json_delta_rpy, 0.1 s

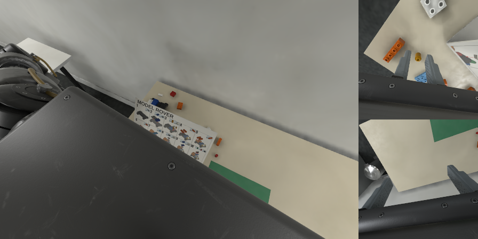R 357 -478 549, 0 0 -100, 0 100 0, 110. L 145 455 56, 0 1 -100, 59 -81 -1, 29. Base. Head 32 62. Camera 105 34 831, 40 25 -88, 53 -85 0

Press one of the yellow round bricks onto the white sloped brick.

{"left": {"position": {"x": -1.2, "y": -1.8, "z": -1.0}, "rotation": {"roll": 0.0, "pitch": 0.0, "yaw": 0.5}}}
